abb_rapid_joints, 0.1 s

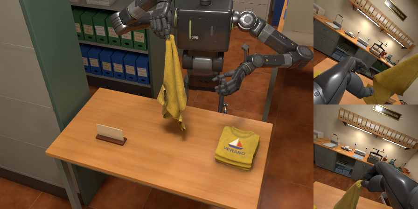R joints 107 29 -54 101 57 -103 75, 499 -102 595, 39 25 -89, 91 -24 33, 0, tips 16 41 125, 22 54 127, 3 48 126, -12 47 121, -28 49 109. L joints 38 61 -42 130 32 -33 117, 457 110 344, 26 -92 -29, -97 -26 -5, 57, tips 15 -11 124, 21 -83 126, 4 -83 126, -13 -84 121, -28 -85 109. Torso joints 360. Base. Camera 1717 157 1260, -75 -20 -64, -22 98 -5
T_ROB_R: MoveAbsJ [106.7,29.4,-54.0,100.5,56.7,-103.1,74.8], vmax, fine, tool0;
T_ROB_R: g_MoveTo 0.0;
T_ROB_R: Set_thumb [15.7,41.5,124.9];
T_ROB_R: Set_index [22.4,54.2,126.7];
T_ROB_R: Set_middle [3.4,47.5,125.8];
T_ROB_R: Set_ring [-12.5,46.7,121.2];
T_ROB_R: Set_little [-27.8,48.6,108.9];
T_ROB_L: MoveAbsJ [38.2,61.2,-42.5,130.5,31.8,-32.5,117.1], vmax, fine, tool0;
T_ROB_L: g_MoveTo 57.5;
T_ROB_L: Set_thumb [14.8,-10.5,124.2];
T_ROB_L: Set_index [20.8,-83.2,125.6];
T_ROB_L: Set_middle [4.0,-82.8,125.7];
T_ROB_L: Set_ring [-12.6,-83.5,121.4];
T_ROB_L: Set_little [-27.5,-85.0,109.4];
Set_torso [360.0];
Set_base [0.0,0.0,0.0];

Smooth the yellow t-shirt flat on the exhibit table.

T_ROB_R: MoveAbsJ [110.8,28.3,-60.0,99.3,56.3,-104.5,82.1], vmax, fine, tool0;
T_ROB_R: Set_thumb [22.0,86.6,96.2];
T_ROB_R: Set_index [18.2,25.8,112.4];
T_ROB_R: Set_middle [5.5,33.6,117.3];
T_ROB_R: Set_ring [-12.5,47.1,121.2];
T_ROB_R: Set_little [-27.7,48.5,108.9];
T_ROB_L: MoveAbsJ [34.1,58.6,-39.7,132.6,25.3,-35.5,121.1], vmax, fine, tool0;
T_ROB_L: g_MoveTo 57.4;
T_ROB_L: Set_thumb [15.0,-10.6,124.2];
T_ROB_L: Set_index [21.3,-83.7,125.4];
T_ROB_L: Set_little [-27.2,-85.4,109.0];
